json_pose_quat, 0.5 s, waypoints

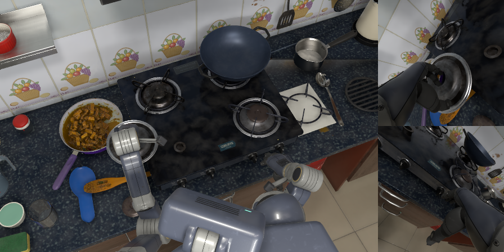R 293 -365 112, 0 0 -100, 100 0 0, 96, tips 15 -12 123, 21 106 124, 4 106 125, -13 107 122, -28 104 102. L 533 48 200, -2 15 -99, -95 30 7, 54, tips 15 -11 124, 23 -94 127, 5 -66 128, -10 -40 66, -21 -39 59. Base. Camera -138 82 1351, 50 -18 -85, -37 -93 -2
{"right": {"position": [0.293, -0.365, 0.112], "rotation": [0.001, -0.707, -0.707, 0.000], "gripper": 0.096, "thumb": [0.015, -0.012, 0.123], "index": [0.021, 0.106, 0.124], "middle": [0.004, 0.106, 0.125], "ring": [-0.013, 0.107, 0.122], "little": [-0.028, 0.104, 0.102]}, "left": {"position": [0.533, 0.048, 0.200], "rotation": [0.036, -0.589, 0.805, 0.069], "gripper": 0.054, "thumb": [0.015, -0.011, 0.124], "index": [0.023, -0.094, 0.127], "middle": [0.005, -0.066, 0.128], "ring": [-0.010, -0.040, 0.066], "little": [-0.021, -0.039, 0.059]}, "base": [0.000, 0.000, 0.000]}

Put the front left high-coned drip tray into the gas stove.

{"left": {"position": [0.530, 0.041, 0.200], "rotation": [0.038, -0.567, 0.820, 0.069], "gripper": 0.052, "index": [0.019, -0.102, 0.125], "middle": [0.004, -0.054, 0.123], "little": [-0.022, -0.040, 0.059]}}
